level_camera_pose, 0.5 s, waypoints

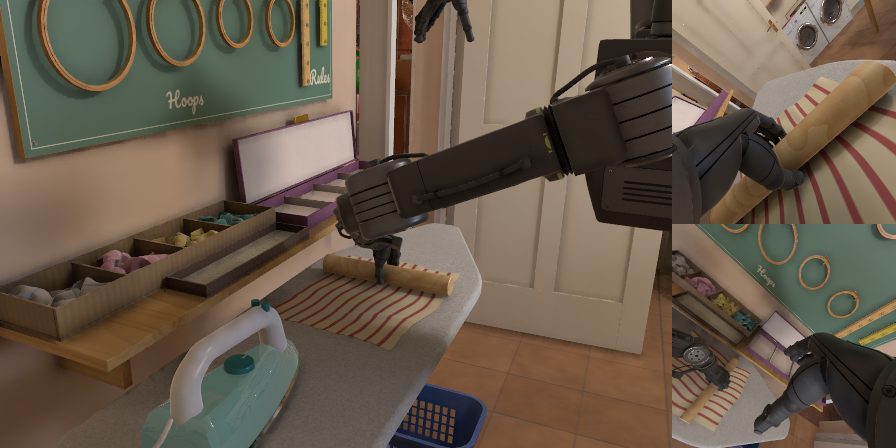R 198 -4 1124, 0 100 0, -87 0 50, 81, tips 13 -10 103, 18 89 104, 3 89 105, -11 90 102, -24 88 86. L 102 463 1120, 3 99 15, -50 15 -86, 44, tips 13 -12 105, 18 -68 106, 4 -68 105, -10 -69 102, -23 -67 92. Base. Camera 1366, 0 30 95, 100 0 0
R550499531500600500413500550081t500500500i500500500m500500500r500500500l500500500 L526616530503599515450515414044t500500500i500500500m500500500r500500500l500500500 B500500500

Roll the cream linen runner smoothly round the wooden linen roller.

L526616530503599515450515414051t500504500i500497500m500498500r500497500l500494500
